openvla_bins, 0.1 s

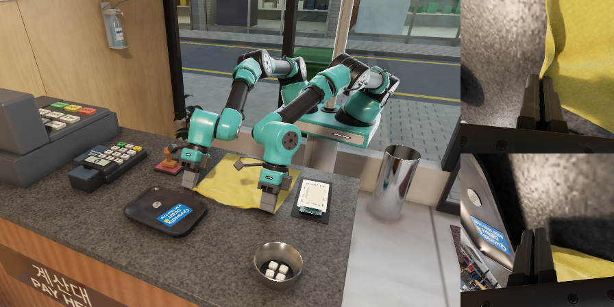R -126 93 919, -24 97 -4, 35 12 93, 1. L 102 143 823, -17 98 14, 39 -6 92, 2. Camera 1423, -1 -87 -50

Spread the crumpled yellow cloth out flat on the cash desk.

128 128 127 128 128 128 1 128 128 127 128 128 128 0
